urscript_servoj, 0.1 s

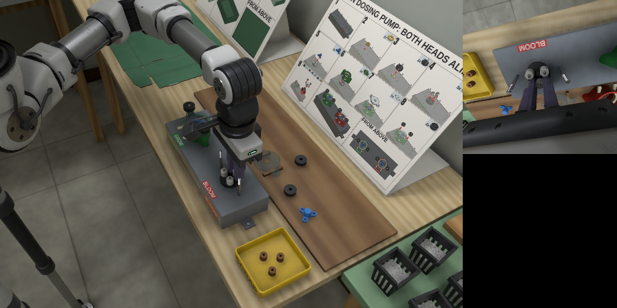R joints -39 95 85 123 83 92 93, 607 -159 77, 0 0 -100, -2 100 0, 13. Torso joints 631. Base. Camera 350 -630 706, 32 60 -73, 89 -46 0
servoj([-0.6731, 1.6521, 1.4764, 2.1541, 1.4509, 1.6059, 1.6309])
rq_move(225)
set_torso([0.631])
set_base([0.000, 0.000, 0.0000])

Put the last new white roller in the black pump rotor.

rq_move(191)
set_base([0.000, 0.000, -0.0001])
